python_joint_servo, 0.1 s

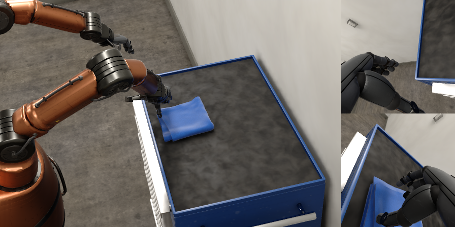R joints 42 42 24 106 26 -1 -83, 534 -285 1024, 7 2 -100, 93 35 8, 39, tips 12 4 104, 13 75 105, 5 36 62, -8 34 55. L joints -44 58 -22 79 -38 28 60, 586 -101 1135, 0 0 -100, -100 0 0, 81, tips 13 10 103, 18 -89 104, 3 -89 105, -11 -90 102. Torso joints 274. Camera -613 -1213 2238, 60 47 -65, 54 -83 -10
right.servo_j([0.735, 0.736, 0.418, 1.842, 0.457, -0.016, -1.452])
right.gripper.move(0.039)
right.move_thumb(0.012, 0.004, 0.104)
right.move_index(0.013, 0.075, 0.105)
right.move_middle(0.005, 0.036, 0.062)
right.move_ring(-0.008, 0.034, 0.055)
left.servo_j([-0.767, 1.010, -0.382, 1.380, -0.660, 0.484, 1.046])
left.gripper.move(0.081)
left.move_thumb(0.013, 0.010, 0.103)
left.move_index(0.018, -0.089, 0.104)
left.move_middle(0.003, -0.089, 0.105)
left.move_ring(-0.011, -0.090, 0.102)
torso.move(0.274)

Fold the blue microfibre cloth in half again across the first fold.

right.servo_j([0.896, 0.769, 0.531, 1.825, 0.348, 0.094, -1.551])
right.gripper.move(0.045)
right.move_thumb(0.012, -0.001, 0.104)
right.move_index(0.013, 0.079, 0.105)
